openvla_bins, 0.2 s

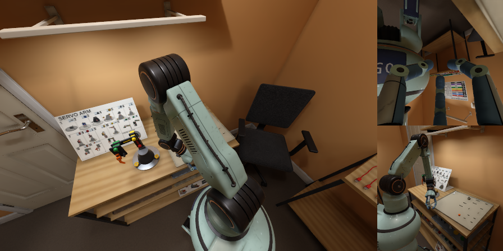R 78 218 707, 71 59 38, 60 -79 10, 29, tips 0 -22 147, 20 12 147, -20 12 147. Base. Head -48 48. Camera 1553, 0 -67 -74

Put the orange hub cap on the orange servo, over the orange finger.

125 130 133 134 135 156 54 128 128 128 128 128 128 128 128 128 128 128 128 128 128
